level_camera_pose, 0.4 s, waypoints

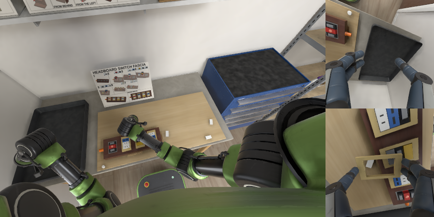R -177 821 325, 1 100 0, 3 0 -100, 96, tips 0 -57 146, 12 56 147, -12 56 147. L -523 631 113, -22 97 11, -86 -14 -48, 70, tips 0 44 146, 12 -43 146, -12 -43 147. Base. Head -14 59. Camera 922, 0 86 51, 100 0 0
R456705331501600500503500400096t500500500i500500500m500500500 L369658278478597511414486452070t500500500i500500500m500500500 B500500500 E500500

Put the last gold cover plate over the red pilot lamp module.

R427705313500600500520500402082t500506501i500496501m500496501 Li500500501 B500501500 E501500
